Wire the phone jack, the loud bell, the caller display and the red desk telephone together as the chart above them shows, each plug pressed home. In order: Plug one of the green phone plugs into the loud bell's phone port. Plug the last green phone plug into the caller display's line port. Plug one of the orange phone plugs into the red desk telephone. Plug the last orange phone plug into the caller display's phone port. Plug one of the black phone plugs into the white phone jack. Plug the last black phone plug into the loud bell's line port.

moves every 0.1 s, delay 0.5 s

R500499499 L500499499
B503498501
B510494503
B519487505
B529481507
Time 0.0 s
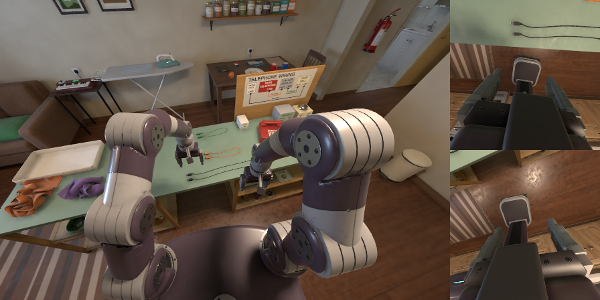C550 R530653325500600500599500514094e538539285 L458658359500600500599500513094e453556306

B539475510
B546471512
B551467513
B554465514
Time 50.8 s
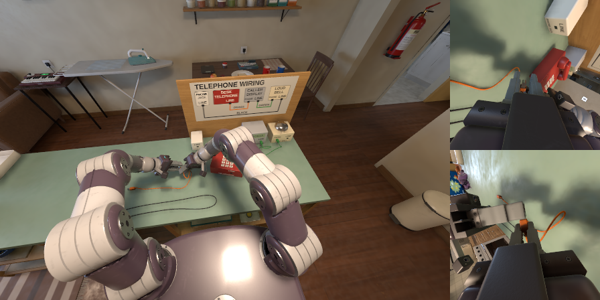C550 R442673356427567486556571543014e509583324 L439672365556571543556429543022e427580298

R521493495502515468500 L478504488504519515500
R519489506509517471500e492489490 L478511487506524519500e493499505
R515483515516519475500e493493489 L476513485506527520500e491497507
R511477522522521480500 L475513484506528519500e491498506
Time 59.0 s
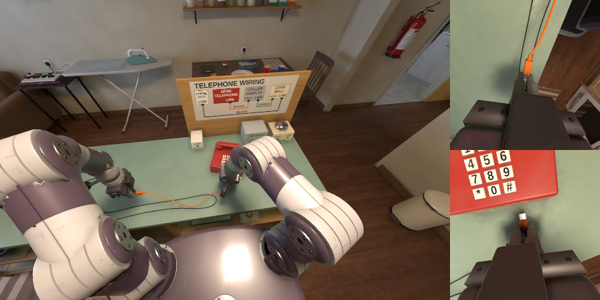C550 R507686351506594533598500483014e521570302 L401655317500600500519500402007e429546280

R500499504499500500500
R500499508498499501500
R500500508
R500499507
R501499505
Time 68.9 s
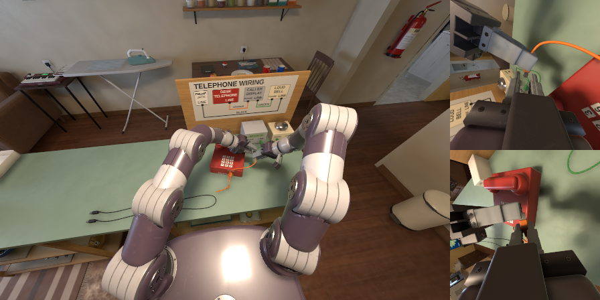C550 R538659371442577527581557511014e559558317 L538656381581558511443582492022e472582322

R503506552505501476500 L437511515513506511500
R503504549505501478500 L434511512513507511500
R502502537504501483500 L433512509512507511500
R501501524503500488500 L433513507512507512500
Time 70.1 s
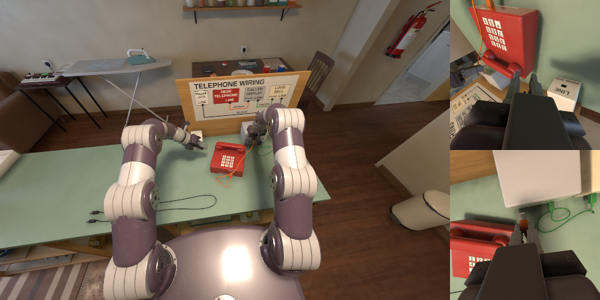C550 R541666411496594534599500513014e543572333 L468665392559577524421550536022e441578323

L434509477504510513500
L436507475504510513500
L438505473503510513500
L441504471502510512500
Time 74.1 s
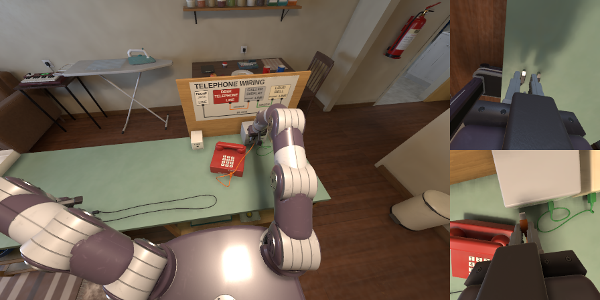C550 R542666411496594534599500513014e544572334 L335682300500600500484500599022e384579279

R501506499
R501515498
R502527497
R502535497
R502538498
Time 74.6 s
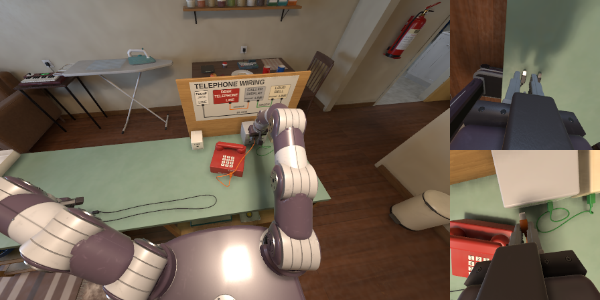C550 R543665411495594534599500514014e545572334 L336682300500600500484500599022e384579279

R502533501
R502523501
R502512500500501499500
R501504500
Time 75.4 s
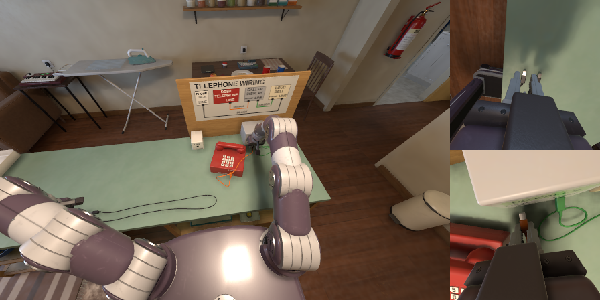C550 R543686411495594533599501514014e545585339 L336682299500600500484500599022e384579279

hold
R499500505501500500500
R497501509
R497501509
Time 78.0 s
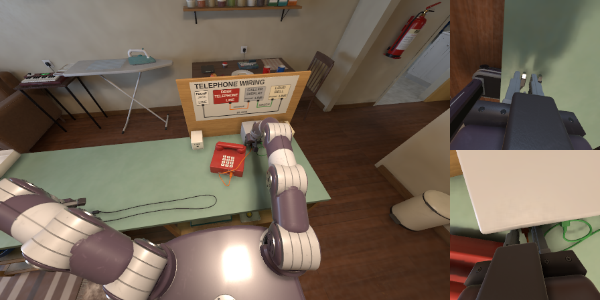C550 R542688418495594534599500514025e544592342 L335687300500600499484501599022e383583280

R500471492
R501466490
R500465489499499501505
R493463487499498502500 L501494499
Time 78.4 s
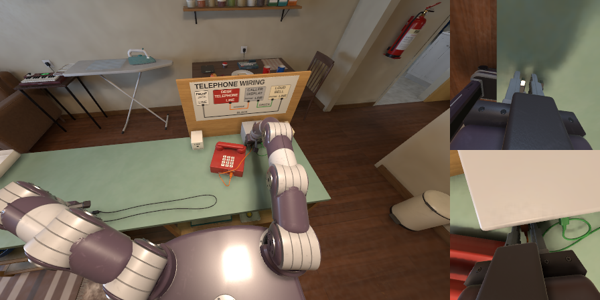C550 R542686418495594535599500514025e544591342 L336693300500600500485500599022e381587281

R484460484500496503500 L502489499
R475455482501493504497 L507482501502501501500
R468450480501491505500 L514478505504502501500
R465449478500490506500 L525476513509505501500
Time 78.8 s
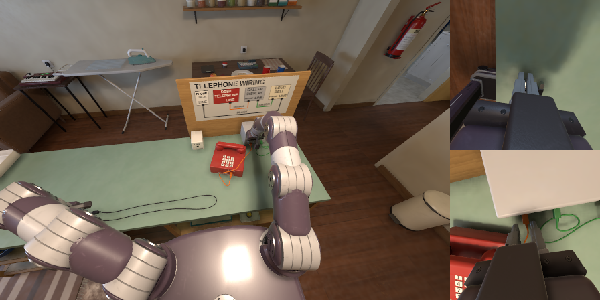C550 R542676415495593535599500514025e544581338 L336694300500600500485500599007e381588281

R463452476500490507500 L536477522513507500500
R459462474500489508500 L547479528516509500500
R455472471499487508500 L553480531518510500500
R449485468499486509500 L556480531518510499500
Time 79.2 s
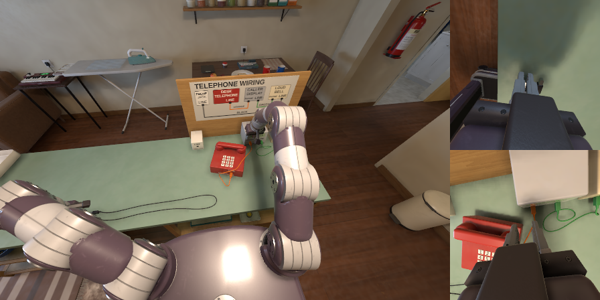C550 R536659409490593536598503519027e542567330 L337690300499600501486499599007e383584280

R444493465499485510500 L558480531518511498500e528481498
R442498462498485511500 L558481530519511498500
R442498461497485511500 L557481530519511497500
R443498463497485510500 L556480529519511497500
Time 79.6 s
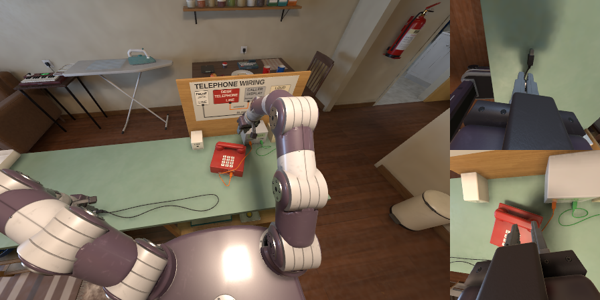C550 R520640400477591535594511533027e538554319 L351681309498598518495482598007e392571280

R443499465497485510500 L556480528519511496500
R442501464496485510500 L554479528519510495500
R441501464496485510500 L552478527519510494500
R442502463496485510500 L552479527518510494500
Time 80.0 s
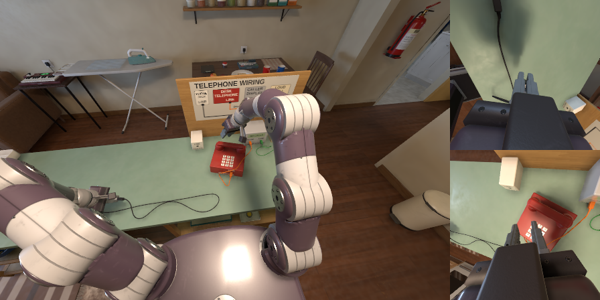C550 R497635386459587527583523551027e533549312 L374673322503591542509458590007e404562279

R445504463495486509500 L549482525516510495500
R448512465495487508500 L538486518512508496500
R450522468495488508500 L525490511508505496500
R453528469494489507500 L513495504505503497500
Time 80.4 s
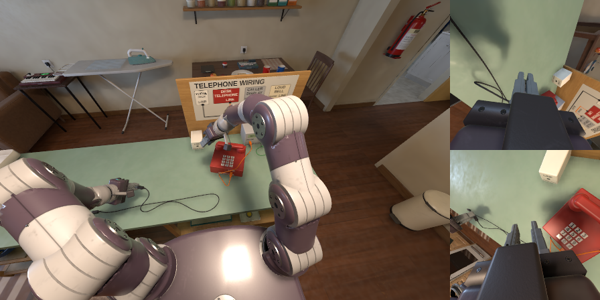C550 R472635371444582513567536565027e526550310 L397665334515577562519436575007e415560278

R458530470495490506500 L505498501
R469523476496492505500
R480515484498495504500
R491507492
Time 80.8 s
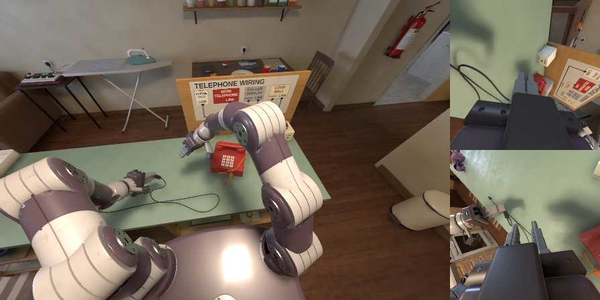C550 R449638356434575496548547574027e516554311 L416658345528561574522421557007e422561279

Re495500505
Re497498505
hold
Re498499504
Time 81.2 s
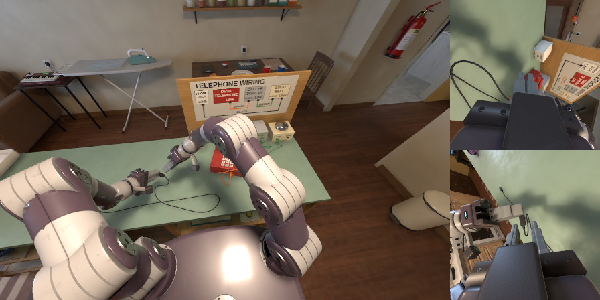C550 R431650345430569481534555576027e505565314 L419657346531557576522418553007e423562279

Re498499504
hold
hold
R500504496499500500500
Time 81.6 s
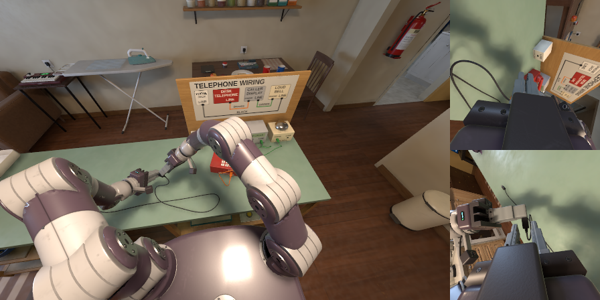C550 R429652343429568479531556576027e503567315 L419657346531557576522418553007e423562279

R498509494
R495512492
R494512493
R496509495
R498504497500500501473
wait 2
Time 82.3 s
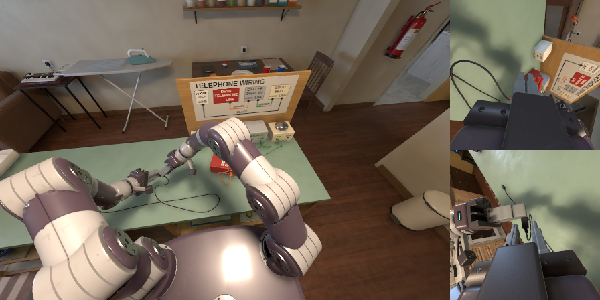C550 R428653342429567478531557576027e502568315 L419657346531557576522418553007e423562279

hold
hold
hold
hold
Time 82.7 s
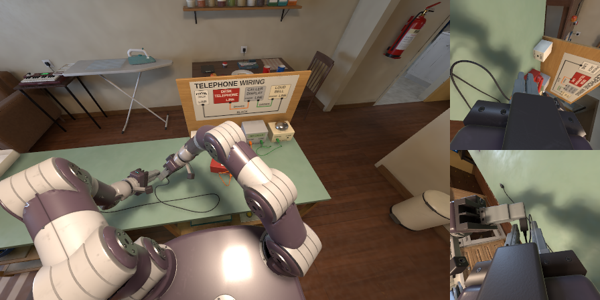C550 R426658340429567478531557576018e500571315 L419657346531557576522418553007e423562279

hold
L501498499500500501515
hold
L501499499500500500500
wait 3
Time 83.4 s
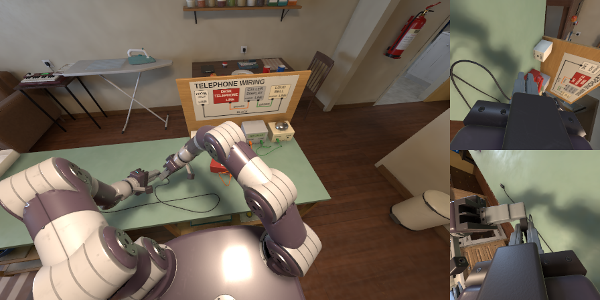C550 R426658340429567478531558576014e500571315 L419657346531557576522418553008e423562279

R502500499500500499500
R507506501499501495500 L499497496
R513514504498503490500 L495494493
R524524513498507482500 L490490488
R534531523499512475500 L486489484499499501500
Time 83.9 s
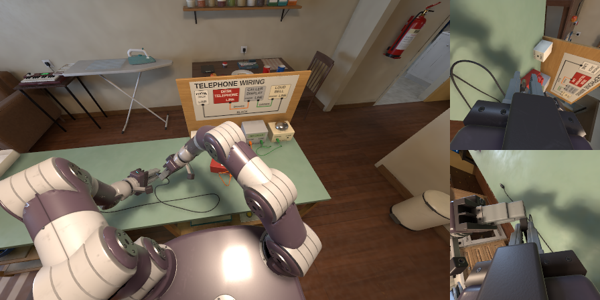C550 R426658340429567478531558576014e500571315 L419657346531557576522418553022e423562279

R540532532502517472500 L476493481496497502500
R541528539506521472500 L467500480492495503500
R537521549512524475500 L456509480487493504500
R532514559516525479500 L447517480483490505500
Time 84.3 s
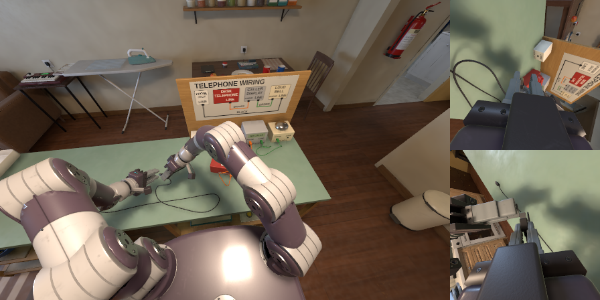C550 R427660341432570478534557575014e500572316 L418656345531557576522418553022e422561278

R526505565520526486500 L444521480481489506500
R523497568524526491500 L444522480480489506500
R516487566526524496500 L444522479480488505500
R509481561526521501500 L442522477480488504500
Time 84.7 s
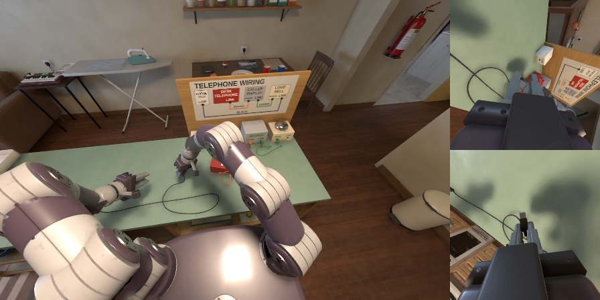C550 R443674354460591491569536562014e499574319 L408653337527562574521421558022e420558273

R503481545521515503500 L441522477480488503500
R500486528515509503500 L442521477480488503500
R500491514508504502500 L444520478480488502500
L446519480480488502500
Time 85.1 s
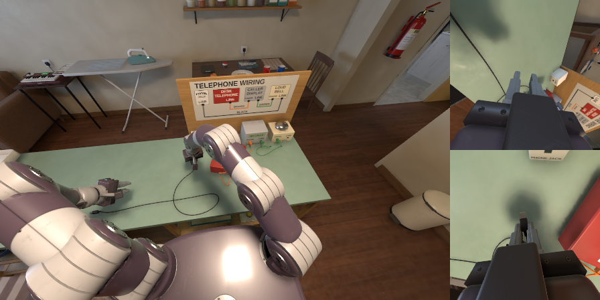C550 R454678376483596520591508541014e498579322 L388661330515578561518437576022e412559275

L449517480480489501500
L455515481482490501500
L467511485487492501500
L479507491491494501500
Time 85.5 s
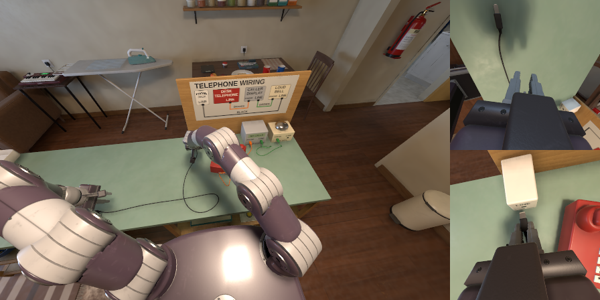C550 R457671400492584554599500515014e498583323 L361672319503594534504466594022e399564279

L491502495
L498500498
hold
L501499500
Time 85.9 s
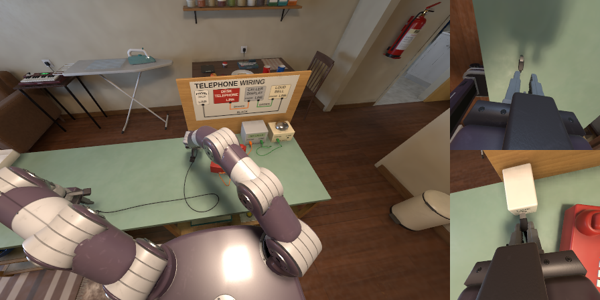C550 R457670401492582556599500514014e498583323 L340679311500600508489492599022e388576283

hold
hold
hold
R501504499501501500500
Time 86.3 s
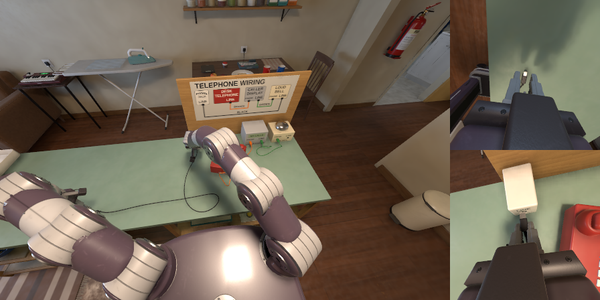C550 R457670401492582556599500514014e498583323 L334681309500600500484500599022e385582284

R501511498
R501522498
R502530498
R502529499
R502525498501500501500
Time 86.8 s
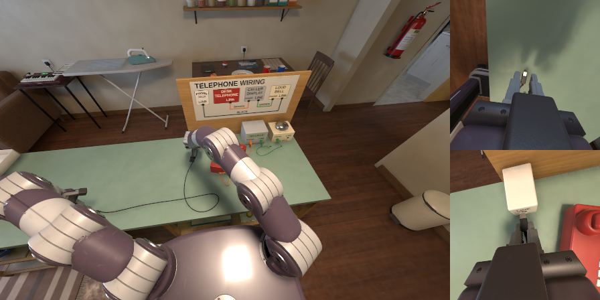C550 R457671401492582556599500514014e498583323 L334681309499600500484500599022e385582284

R502516499
R502508499
hold
R501500499
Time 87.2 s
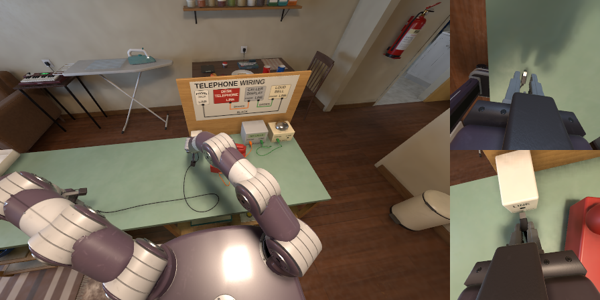C550 R458681400493582556599500513014e496590324 L334682309499600500484500599022e385582284

hold
hold
hold
R499498504
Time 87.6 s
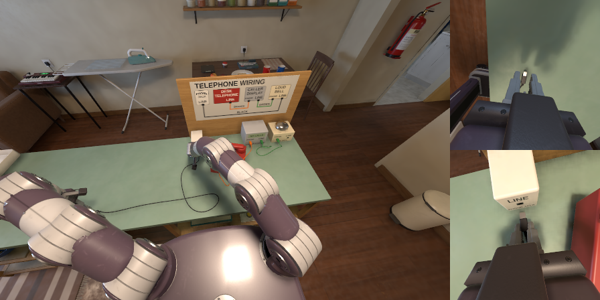C550 R458687401492582557599500513014e496595325 L334681309499600500484500599022e385582284

R497497509500499499500
R497498509
R499499506
R500498505
R501499505
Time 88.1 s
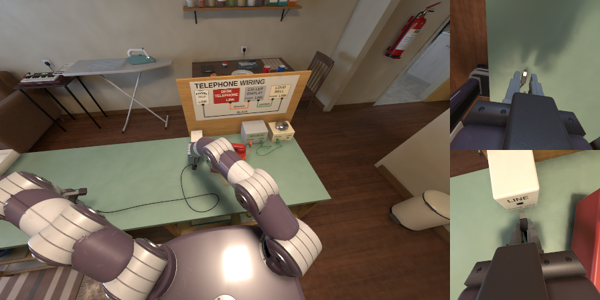C550 R458687401492582557599500513014e496596325 L334681309499600500484500599022e385582284

R501499507
R501499509
R500499512
R499499515
